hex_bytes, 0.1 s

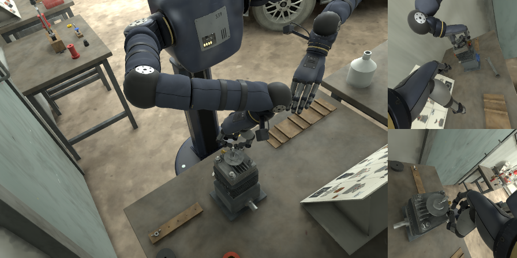R 15 687 531, 0 100 0, -96 0 28, 6, tips 16 32 106, 21 62 108, 7 45 69, -10 41 62, -22 41 56. L 215 647 667, -14 98 -13, 50 18 85, 96, tips 15 14 122, 21 -109 123, 4 -109 124, -13 -109 121, -28 -107 100. Base. Camera 894, -12 74 66, 99 16 0

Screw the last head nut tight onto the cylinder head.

800800800800800800F997EB80B8018107EA801800800800800800800800800800800800800800800800000800800800800800800800800800800800800800800800800800800
